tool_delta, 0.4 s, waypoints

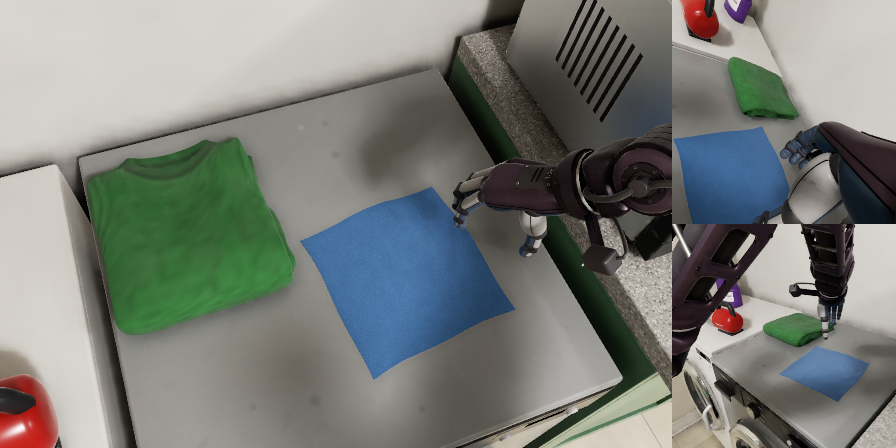R 197 590 343, 0 100 0, -86 0 51, 63, tips 13 1 105, 18 75 106, 3 78 105, -11 78 102, -24 80 89. Camera 781, 4 86 51, 100 -4 0

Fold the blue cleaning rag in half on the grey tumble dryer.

R486478551501500532478t500509500i500493499m500490500r500486500l500487503
